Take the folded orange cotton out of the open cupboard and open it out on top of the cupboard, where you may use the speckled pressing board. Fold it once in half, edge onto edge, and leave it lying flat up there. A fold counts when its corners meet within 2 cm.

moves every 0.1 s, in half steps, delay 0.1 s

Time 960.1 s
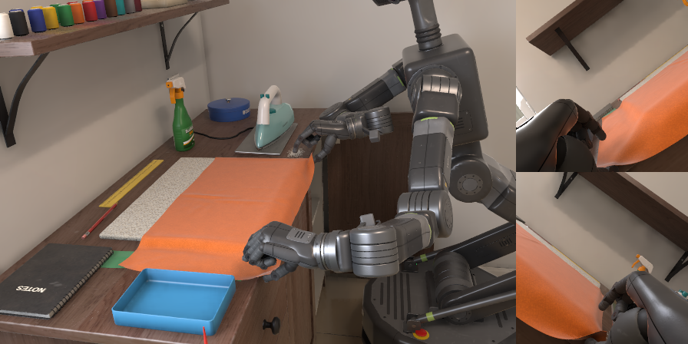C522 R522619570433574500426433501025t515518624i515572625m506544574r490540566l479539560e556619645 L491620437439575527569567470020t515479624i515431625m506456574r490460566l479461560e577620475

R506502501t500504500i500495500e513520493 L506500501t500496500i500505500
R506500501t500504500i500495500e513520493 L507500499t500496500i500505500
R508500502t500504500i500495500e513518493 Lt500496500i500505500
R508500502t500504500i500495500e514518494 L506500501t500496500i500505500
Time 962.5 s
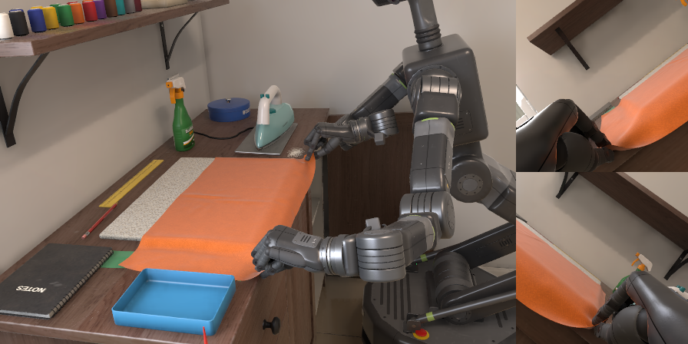C522 R526622570433574500426433501000t509540624i517547624m506544570r490540562l479539556e564630643 L494622436439575527569567470000t515460626i518448626m506456569r491460561l480461555e578621475

Rt507517494i503485493m500500497r500500497l500500498 Li502521491m500500497l500500498
R502498501t507511497i502490496m500500497l500500498 Lm500500497r499499497
Rt507508498i501493497m500500497r500501498l500501498 Lm500500497l500499499
Rm500501498 Ll500499499
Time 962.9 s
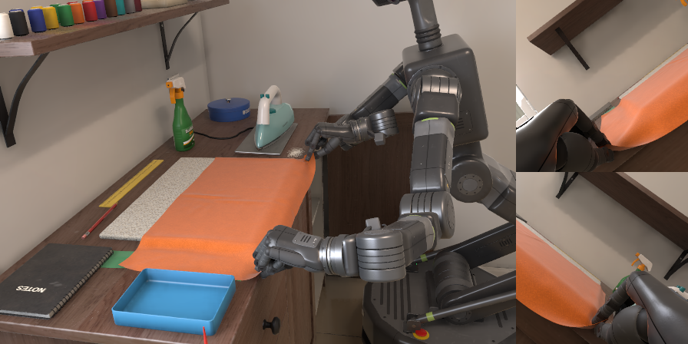C522 R526622570433574500426433501000t509540624i518546624m506544566r490540559l479540553e564630643 L494622436439575527569567470000t515460626i518448626m506456565r490460558l479461553e578621475

Rt507509497r500502499 Lm500499498r500499499
Rt507510497i501493497l500501499 Ll500499499
Rt507511497m500500499 Lr500498499
Ri501493497r499501499 Ll500499499
Rt507512497 Ll500499499
Ri501492497m500500499r499501499
Rr500501499 Lr500499499
Rt507513496
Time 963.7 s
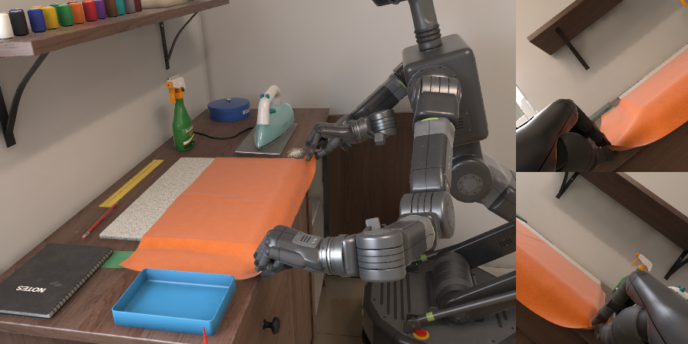C522 R526622570433574500426433501000t509539624i518545624m506545563r490542557l478542551e564630643 L494622436439575527569567470000t515460626i517448626m506455563r490458556l478459551e578621475

Ri502491496
hold
Rt507513496i502490495
Rt507513496
Ri500490495
Rt506509497i499493497
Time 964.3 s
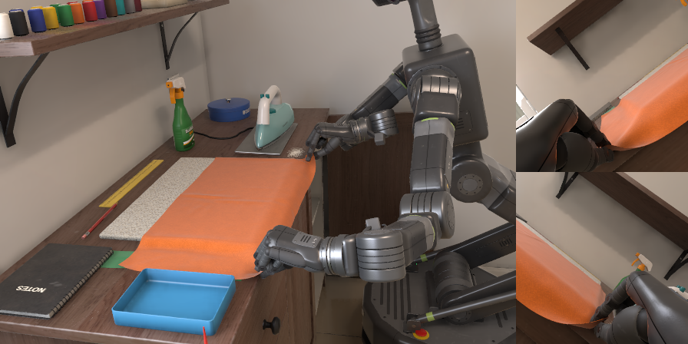C522 R526622570433574500426433501000t510541624i520545624m506545563r490543556l478542551e564630643 L494622436439575527569567470000t515460626i517448626m506455563r490457555l478458550e578621475

Rt506508498i499494498m500500501
hold
Rt508509498i501492497
Rt508510498
